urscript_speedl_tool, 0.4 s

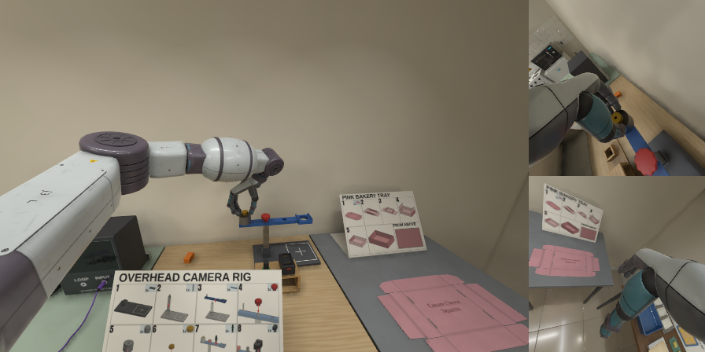R 754 203 98, 0 100 0, 41 0 91, 119, tips 21 -13 152, 30 130 154, 6 130 155. L -85 374 698, 3 100 1, 99 -3 -12, 33, tips 22 -31 153, 30 -85 154, 6 -84 154. Base. Head 25 17. Camera 1449, 0 30 95, 100 0 0

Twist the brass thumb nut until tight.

speedl(in_tool([0.000, 0.000, 0.000, 0.00, 0.00, 0.00]), a=5) # right
rq_move(0) # right
set_thumb([0.000, 0.000, 0.000]) # right
set_index([0.000, 0.000, 0.000]) # right
set_middle([0.000, 0.000, 0.000]) # right
speedl(in_tool([-0.001, -0.001, -0.002, 0.00, 0.00, -1.01]), a=5) # left
rq_move(206) # left
set_thumb([0.000, -0.009, 0.000]) # left
set_index([0.000, 0.013, -0.001]) # left
set_middle([-0.001, 0.003, -0.001]) # left
set_base([0.000, 0.000, 0.000])
set_head([0.00, 0.00])
